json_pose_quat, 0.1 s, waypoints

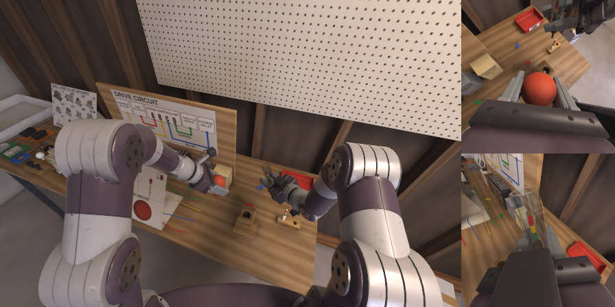R 510 -142 276, 81 44 -39, 56 -78 27, 33. L 453 34 308, 22 -61 -76, -94 -33 0, 55. Base. Camera 24 0 882, 72 0 -70, 0 -100 0
{"right": {"position": [0.510, -0.142, 0.276], "rotation": [0.056, -0.767, -0.326, -0.550], "gripper": 0.033}, "left": {"position": [0.453, 0.034, 0.308], "rotation": [0.199, 0.766, -0.542, 0.283], "gripper": 0.055}, "base": [0.000, 0.000, 0.000]}

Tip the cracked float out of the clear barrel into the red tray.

{"right": {"position": [0.550, -0.212, 0.256], "rotation": [-0.071, -0.789, -0.374, -0.483], "gripper": 0.000}, "left": {"position": [0.452, 0.034, 0.307], "rotation": [0.195, 0.768, -0.537, 0.288], "gripper": 0.046}, "base": [0.000, 0.000, 0.001]}
